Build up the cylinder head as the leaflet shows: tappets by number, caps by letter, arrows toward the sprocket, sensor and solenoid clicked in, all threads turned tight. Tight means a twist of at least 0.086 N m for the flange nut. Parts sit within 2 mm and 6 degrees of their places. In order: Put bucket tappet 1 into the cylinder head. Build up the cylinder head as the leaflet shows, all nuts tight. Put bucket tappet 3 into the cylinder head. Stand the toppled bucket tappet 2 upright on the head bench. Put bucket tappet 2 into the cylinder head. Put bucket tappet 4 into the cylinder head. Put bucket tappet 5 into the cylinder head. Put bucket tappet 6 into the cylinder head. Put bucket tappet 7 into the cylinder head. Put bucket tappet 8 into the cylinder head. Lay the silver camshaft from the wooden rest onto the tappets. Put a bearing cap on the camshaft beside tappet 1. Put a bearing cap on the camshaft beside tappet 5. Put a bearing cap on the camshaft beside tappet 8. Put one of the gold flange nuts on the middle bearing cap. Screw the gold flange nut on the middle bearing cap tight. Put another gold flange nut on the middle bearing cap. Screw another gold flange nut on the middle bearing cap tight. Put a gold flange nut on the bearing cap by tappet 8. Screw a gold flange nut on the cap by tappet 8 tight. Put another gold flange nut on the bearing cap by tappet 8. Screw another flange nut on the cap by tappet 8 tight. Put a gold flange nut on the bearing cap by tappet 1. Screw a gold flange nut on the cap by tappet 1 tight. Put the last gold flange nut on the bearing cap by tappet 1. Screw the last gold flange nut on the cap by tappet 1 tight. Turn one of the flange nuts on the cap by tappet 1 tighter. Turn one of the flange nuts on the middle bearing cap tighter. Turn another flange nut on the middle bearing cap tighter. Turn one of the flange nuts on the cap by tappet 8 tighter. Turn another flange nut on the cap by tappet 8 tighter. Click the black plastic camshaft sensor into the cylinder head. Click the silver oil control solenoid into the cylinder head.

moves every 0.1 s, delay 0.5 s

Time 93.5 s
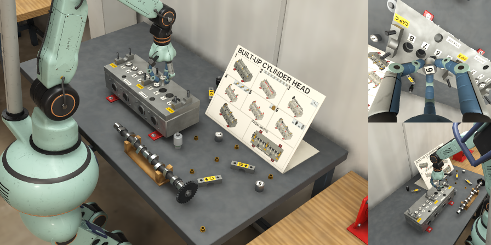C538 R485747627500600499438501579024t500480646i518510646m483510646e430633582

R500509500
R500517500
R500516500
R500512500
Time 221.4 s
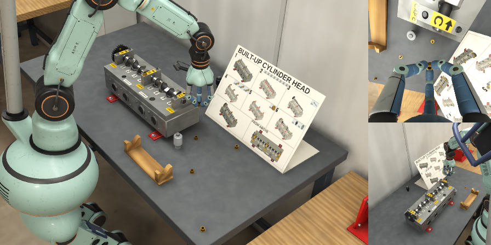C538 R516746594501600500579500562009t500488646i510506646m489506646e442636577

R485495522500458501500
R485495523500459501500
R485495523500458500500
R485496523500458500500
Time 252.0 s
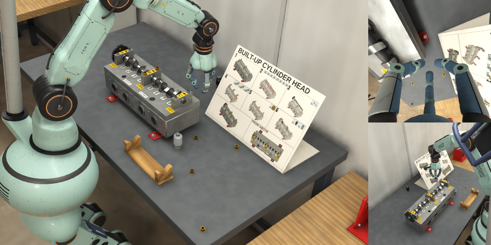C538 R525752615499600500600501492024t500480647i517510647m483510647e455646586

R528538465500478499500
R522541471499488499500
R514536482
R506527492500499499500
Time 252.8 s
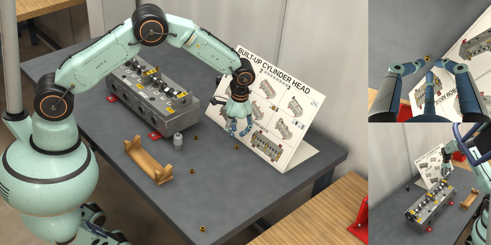C538 R552780584499600500572501569024t500480647i517510647m483510647e480669577

R500507501500499499500t500501500i498499499m502499499
R500514500i499499500m501499500
R500515500
R500512500
R500507500
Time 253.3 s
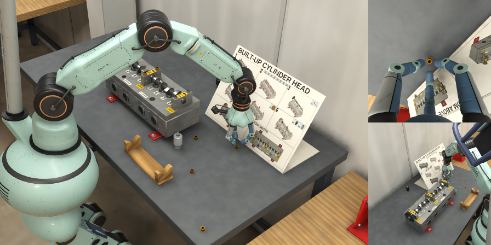C538 R553783583499600500572500569024t500480647i517510647m483510647e482671576

hold
hold
Rt500505500i495498500m505498500
hold
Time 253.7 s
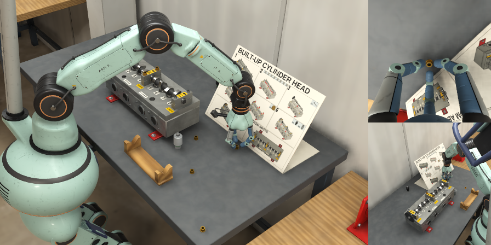C538 R553789584500600500571500570021t500481647i516509647m484509647e483673577

Rt500505500i495497500m505497500
Rt500505500i495497500m505497500
Rt500505500i495497500m505497500
Rt500502499i497498498m503498498
Rt500504497i493496495m507496495
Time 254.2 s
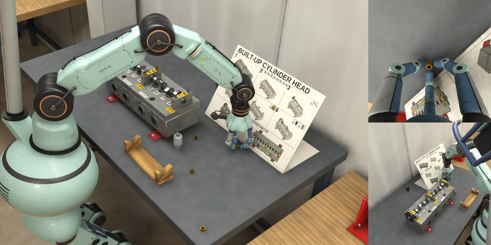C538 R553789584500600500571500570017t500484647i515508647m485508647e484674577

Rt500506496i491495494m510495494
Rm509495495
hold
hold
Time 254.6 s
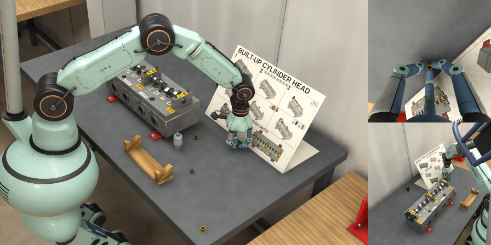C538 R553789584500600500571500570010t500487648i511507648m489506648e484674577

R496489500
R490477501500497500500
R478468503499484500500
R467464504499470500500
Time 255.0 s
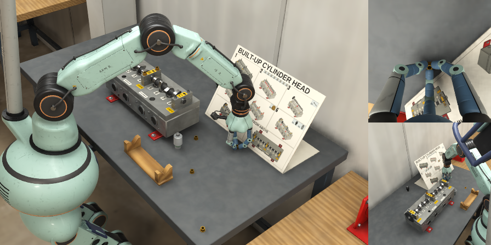C538 R553790584500600500571500570009t500487646i511506646m490506647e484674577

R464464506500462500500
R465467507500458500500
R467471507499457501500
R469473508499457501500
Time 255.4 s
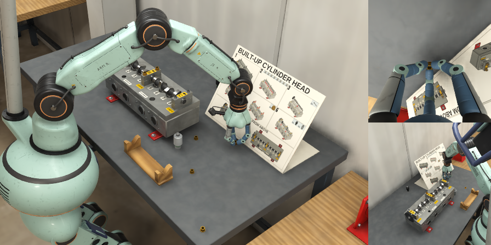C538 R548781584501600500563500577009t500487646i511506646m490506647e478665577

R471475509500457501500
R471475509500456501500
R472475509499456501500
R472476510499457501500
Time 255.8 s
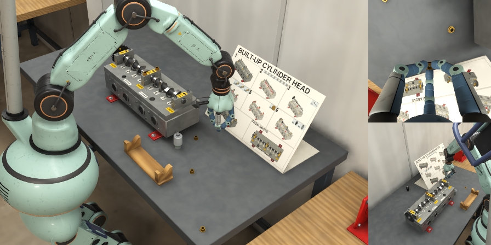C538 R532766587502600500507500600009t500487646i511506646m490506647e463650577

R470477512500457501500
R469477514500457500500
R467476516500458500500
R466478517500461501500
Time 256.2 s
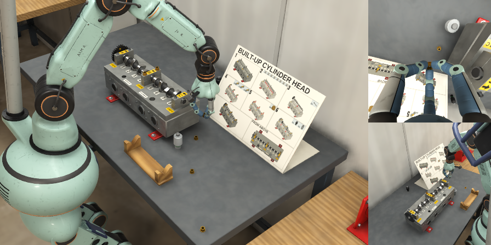C538 R520755590501600500444500583009t500487646i511506646m490506647e450640577

R473489515500475501500
R482499511500490501500
R491502505500497501500
hold
